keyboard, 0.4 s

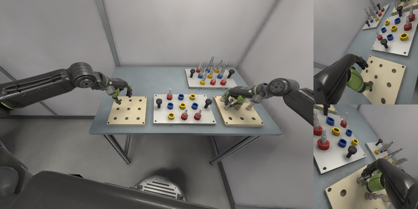R 395 484 399, 0 100 0, -51 0 86, 9, tips 14 35 124, 24 58 126, 6 59 125, -10 40 62, -21 39 56. L -163 424 386, 1 100 0, -59 1 -81, 46, tips 15 -16 124, 23 -78 126, 7 -77 125, -10 -41 66, -21 -39 59. Base. Camera 551, 0 77 63, 100 0 0

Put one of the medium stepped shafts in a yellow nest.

R> r20 x9 thumb 0 2 0 index 0 -1 0 ring 0 0 -3 little 0 0 -3
